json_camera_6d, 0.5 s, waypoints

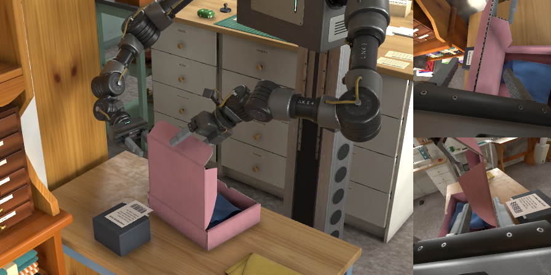R -175 35 1862, 62 58 -53, -77 31 -56, 42. L -56 22 1723, -74 53 42, 60 23 76, 88. Base. Camera 1109, 0 -88 -47
{"right": {"position": [-0.175, 0.035, 1.862], "rotation": [0.157, -0.755, -0.636, -0.770, 0.310, -0.558], "gripper": 0.042}, "left": {"position": [-0.056, 0.022, 1.723], "rotation": [-0.304, -0.818, 0.488, 0.605, 0.230, 0.762], "gripper": 0.088}, "base": [0.000, 0.000, 0.000]}

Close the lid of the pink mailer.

{"right": {"position": [-0.175, 0.035, 1.862], "rotation": [0.159, -0.756, -0.634, -0.760, 0.316, -0.568], "gripper": 0.042}, "left": {"position": [-0.052, 0.036, 1.741], "rotation": [-0.462, -0.801, 0.381, 0.698, -0.063, 0.713], "gripper": 0.088}, "base": [0.000, 0.000, 0.000]}
